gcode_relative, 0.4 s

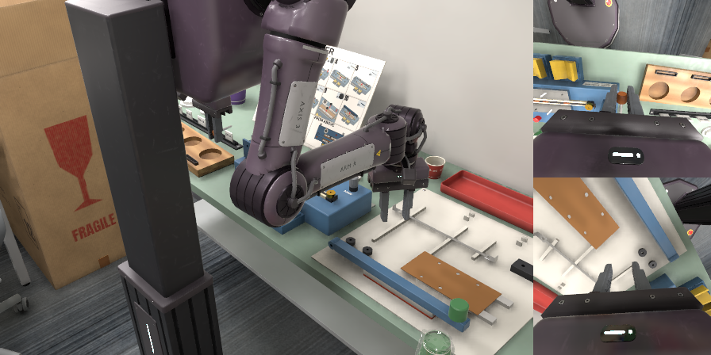R 323 -212 105, 0 -1 -100, -78 62 0, 35. L 249 295 146, 0 0 -100, 5 100 0, 17. Base. Camera -478 -742 779, 56 65 -52, 73 -68 -6

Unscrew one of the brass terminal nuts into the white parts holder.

T1 G91 G1 X1.8 Y37.8 Z6.0 A0.0 B0.1 C24.8 S30.9
T2 G91 G1 X0.0 Y0.0 Z0.0 A0.0 B0.0 C0.0 S0.0
